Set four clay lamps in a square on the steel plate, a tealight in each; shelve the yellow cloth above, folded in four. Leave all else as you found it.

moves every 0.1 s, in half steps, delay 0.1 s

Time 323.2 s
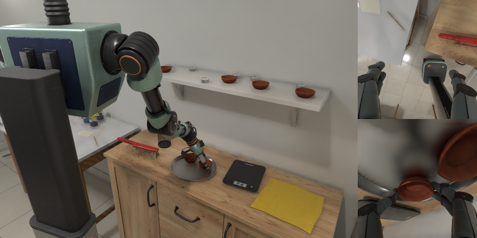C526 R530703537545589509482499598063t500456645i512534646m488538646e482610468 L371643577500600500593500464126t500575645i512426647m488426647e344610507

Rt500505500i500496500m500495500
Rt500499500i500499500m500499500
Rt500498500i500502500m500502500
Rt500497500i500503500m500503500
Rt500497500i500504500m500504500
Rt500493500i500512500m500509500
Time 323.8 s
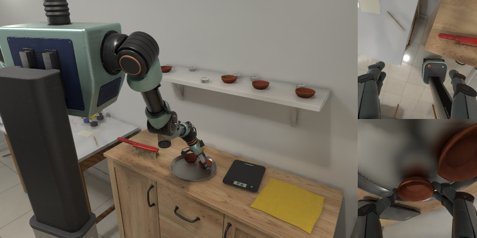C526 R529704537545589509482499598068t500453645i512536647m488540647e482610468 L371643577500600500593500464126t500575645i512426647m488426647e344610507

Rt500489500i500518500m500514500
Rt500493500i500515500
Rt500497500m500507500
hold
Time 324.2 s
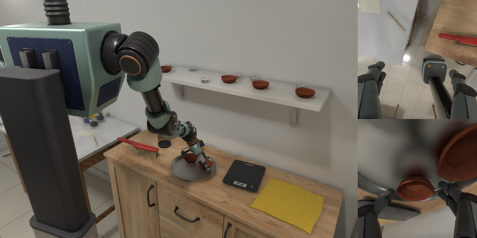C526 R530703537545589509482499598091t500444645i512552647m488553647e482610468 L371643577500600500593500464126t500575645i512426647m488426647e344610507

R501498498
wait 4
R501496498
hold
R501496496
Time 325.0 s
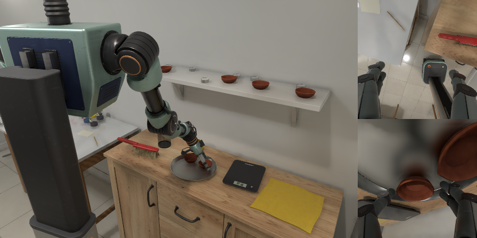C526 R530703537545589509482499598092t500445645i512554647m488554647e482609468 L371643577500600500593500464126t500575645i512426647m488426647e344610507

R499496496
hold
hold
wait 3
R502496501
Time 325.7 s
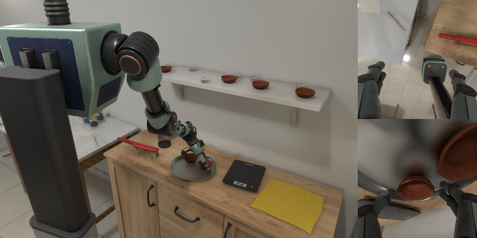C526 R530703537545589509482499598092t500445645i512554647m488554647e482610467 L371643577500600500593500464126t500575645i512426647m488426647e344610507

hold
hold
hold
R499484496
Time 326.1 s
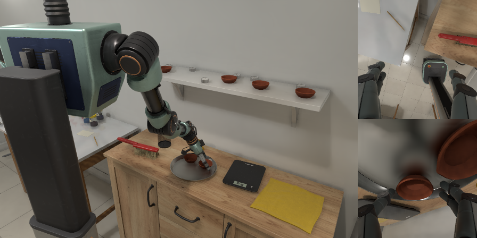C526 R530703537545589509482499598092t500445645i512554647m488554647e482610468 L371643577500600500593500464126t500575645i512426647m488426647e344610507

R499468496
R501448498
R502434499500498500500
R511418497499494502500
